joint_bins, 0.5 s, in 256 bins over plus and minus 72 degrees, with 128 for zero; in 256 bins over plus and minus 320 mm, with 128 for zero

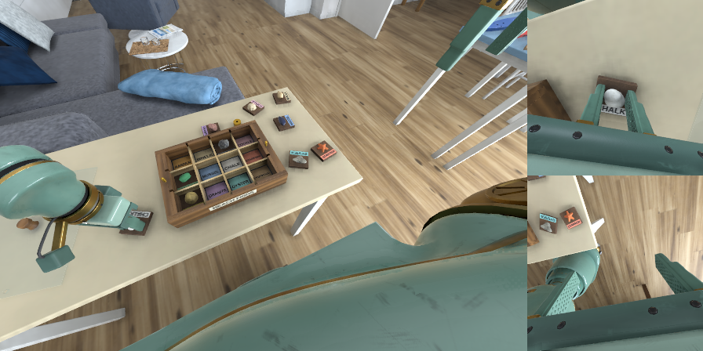R joints 41 129 -14 114 164 -110 46, 335 -461 1085, 0 0 -100, 0 -100 0, 110. L joints 111 54 -110 131 -124 91 23, 403 211 823, 0 0 -100, 47 88 0, 30. Torso joints 212. Base. Camera 185 -27 1228, 46 -20 -86, -40 -92 0

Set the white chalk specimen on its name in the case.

128 128 128 128 128 128 128 255 131 129 130 129 131 131 126 46 128 128 128 128
